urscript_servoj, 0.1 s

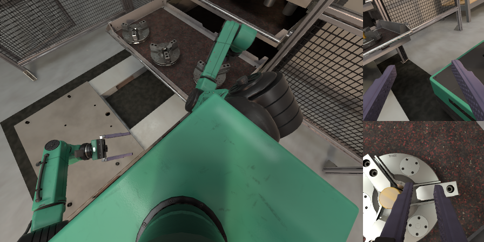R joints 29 4 61 99 -13 -88 154, 331 -587 122, 38 -33 -87, -66 -75 0, 30. L joints 25 32 -38 72 118 -98 65, 322 62 80, -50 -85 -18, -82 53 -20, 80. Torso joints 436. Camera 75 -36 625, 27 -25 -93, -69 -72 -1
servoj([0.5121, 0.0706, 1.0722, 1.7235, -0.2218, -1.5431, 2.6793]) # right
rq_move(161) # right
servoj([0.4431, 0.5547, -0.6661, 1.2512, 2.0660, -1.7166, 1.1427]) # left
rq_move(0) # left
set_torso([0.436])

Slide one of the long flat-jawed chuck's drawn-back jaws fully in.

servoj([0.5076, 0.1948, 1.1264, 1.5917, -0.1976, -1.4879, 2.7220]) # right
rq_move(255) # right
servoj([0.4429, 0.5554, -0.6659, 1.2522, 2.0664, -1.7168, 1.1432]) # left
